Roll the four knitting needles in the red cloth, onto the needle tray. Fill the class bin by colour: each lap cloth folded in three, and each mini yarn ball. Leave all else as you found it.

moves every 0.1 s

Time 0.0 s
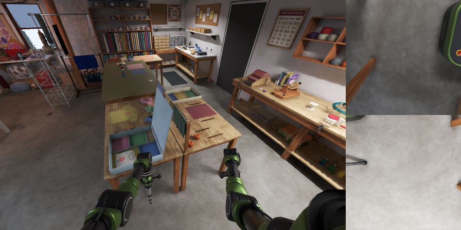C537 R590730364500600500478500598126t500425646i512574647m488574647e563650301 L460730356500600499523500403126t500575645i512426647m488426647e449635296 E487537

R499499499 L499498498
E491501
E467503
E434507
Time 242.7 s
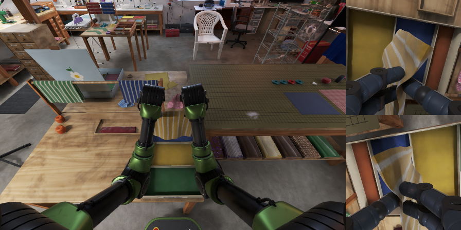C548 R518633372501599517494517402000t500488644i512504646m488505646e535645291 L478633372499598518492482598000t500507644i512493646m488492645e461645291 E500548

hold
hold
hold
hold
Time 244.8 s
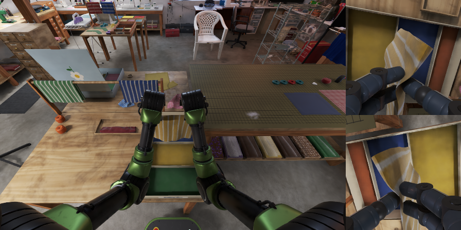C548 R518640370501599517494517402000t500488644i512504646m488505646e537649286 L479640370499598518492482598000t500507644i512493646m488492645e460649285 E500548

R501540491 L499539489
R501537492 L500536490
R500532492 L500532491499501500500
R500529491499500501500 L500529491498501500500
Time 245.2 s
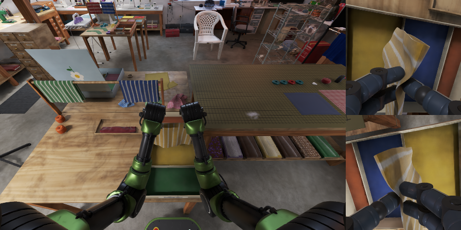C548 R518653368502599517493517402000t500488644i512504646m488505646e540654277 L479652367499598517492483598000t500507644i512493646m488492645e457654277 E500548

R500527488498500501500 L499528489
R500524484 L499526485498500499500
R500523480498500500500 L500524481498500499500
R500521478498500500500 L500522478497500500500
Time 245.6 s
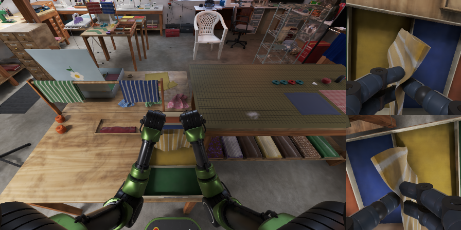C548 R518662363501599514493514401000t500488644i512504646m488505646e543656270 L478662363499599515493485599000t500507644i512493646m488492645e454656270 E500548

R500521477497500500500 L500521477
R500521477497500500500 L500521476497500500500
R501522477497500500500 L499521476
R501522477497500500500 L499521476497500500500
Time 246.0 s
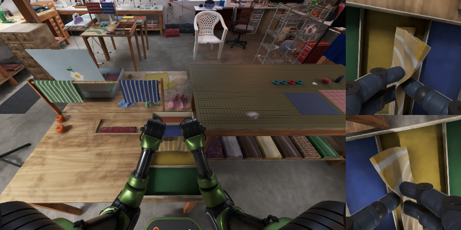C548 R518669356501599511493511401000t500488644i512504646m488505646e545659263 L478669356499599512493488599000t500507644i512493646m488492645e452659262 E500548

R500522476 L500522477497500500500
R500521476497500500500 L500521477
R500521476 L500521477497500499500
R500521477497500501500 L500521476
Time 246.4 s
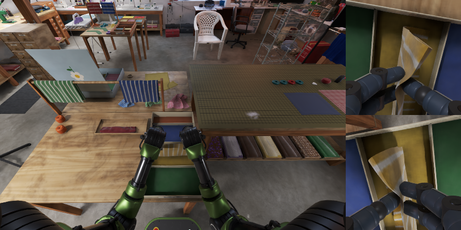C548 R518676348501600508493508401000t500488644i512504646m488505646e548660255 L478676348499600509493491599000t500507644i512493646m488492645e449660255 E500548

R501522476497500501500 L500521476497500500500
R501522476497500500500 L499522476497500500500
R500521477497500500500 L499521477497500500500
R500517480 L499518480
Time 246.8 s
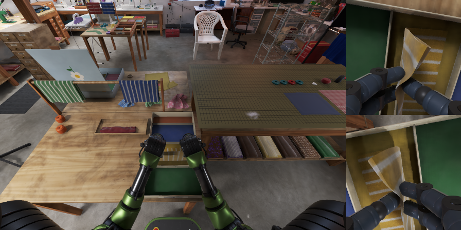C548 R518684341501600505493505400000t500488644i512504646m488505646e551661248 L478684340500600505493495600000t500507644i512493646m488492645e446661247 E500548

R500513485 L499514485498500500500
R501507491 L500508491
R501504495 L500504495
hold
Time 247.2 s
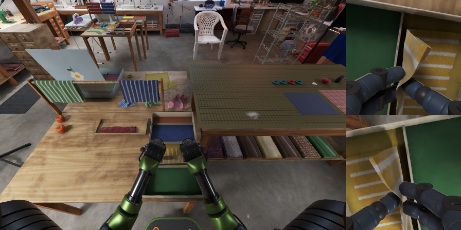C548 R518688337500600504493504400000t500488644i512504646m488505646e553661244 L478688337500600504493496600000t500507644i512493646m488492645e444661244 E500548

hold
hold
hold
R500502503499500500500 L499502503499500500500
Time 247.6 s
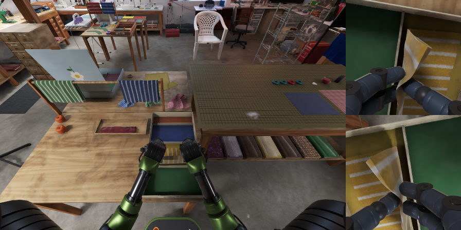C548 R518688337500600504493504400000t500488644i512504646m488505646e553661244 L478688336500600504493496600000t500507644i512493646m488492645e444661244 E500548

R500506507497500500500 L500506507498500500500
R500511513496500500500 L500511513496500500500
R500515517495500501500 L500515517495500499500
R500517520494500501500 L500517520494500499500
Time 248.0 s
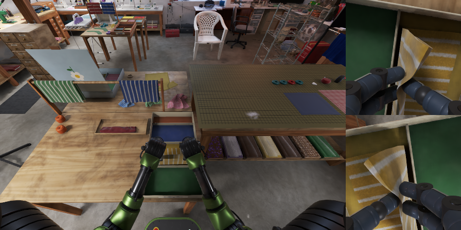C548 R518691341500600500493500400000t500488644i512504646m488505646e551661248 L478691340500600500493500600000t500507644i512493646m488492645e446661248 E500548

R500517521494500501500 L500518521494500499500
R501517521494500500500 L500518521494500500500
R501518521494500500500 L500518521494500500500
R501518521494500500500 L500517521495500500500
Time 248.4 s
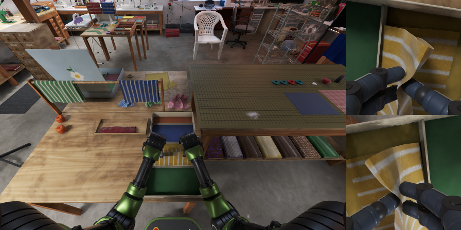C548 R518697347500600492493492401000t500488644i512504646m488505646e548660256 L479698347501600492493508599000t500507644i512493646m488492645e449660256 E500548

R500518521494500501500 L499517521495500499500
R500518521494500501500 L500518521495500499500
R500518521494501501500 L500518521494500499500
R500518520495500500500 L500517521494500500500
